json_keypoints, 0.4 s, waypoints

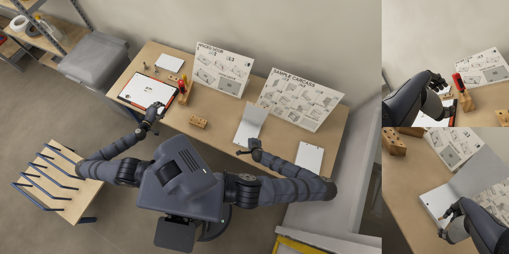R 388 -294 62, 0 -1 -100, 100 8 0, 14, tips 15 26 124, 15 67 126, 6 43 74, -10 40 66, -22 39 59. L 499 261 244, 60 -31 -74, -78 -3 -62, 49, tips 15 -15 124, 21 -79 125, 4 -79 125, -12 -79 122, -28 -82 109. Base. Camera -19 -124 1282, 38 17 -91, 16 -98 -11
{"right": {"points": [388.3, -293.4, 181.9, 371.2, -295.6, 61.9, 405.0, -292.7, 61.8], "thumb": [15.3, 26.3, 124.3], "index": [15.3, 67.4, 125.7], "middle": [5.8, 43.0, 73.8], "ring": [-10.0, 40.5, 65.6], "little": [-21.6, 38.8, 59.3]}, "left": {"points": [427.3, 297.9, 332.6, 472.0, 259.9, 222.3, 526.4, 262.2, 265.3], "thumb": [14.7, -14.5, 124.3], "index": [20.7, -79.1, 125.1], "middle": [3.5, -78.8, 125.0], "ring": [-12.1, -79.2, 122.0], "little": [-27.9, -81.9, 108.9]}, "base": [0.0, 0.0, 0.000]}

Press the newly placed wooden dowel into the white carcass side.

{"right": {"points": [386.3, -293.2, 172.3, 369.3, -295.3, 52.4, 402.8, -292.5, 52.3], "thumb": [15.4, 26.2, 124.3], "index": [15.1, 67.9, 125.6], "middle": [5.7, 43.2, 74.1], "ring": [-10.1, 40.6, 64.9], "little": [-21.4, 38.7, 59.3]}, "left": {"points": [427.4, 297.8, 332.6, 472.0, 259.9, 222.2, 526.5, 262.2, 265.4], "thumb": [14.8, -14.6, 124.4], "ring": [-12.1, -79.4, 122.0], "little": [-27.8, -81.9, 108.9]}, "base": [-0.3, 0.0, 0.001]}
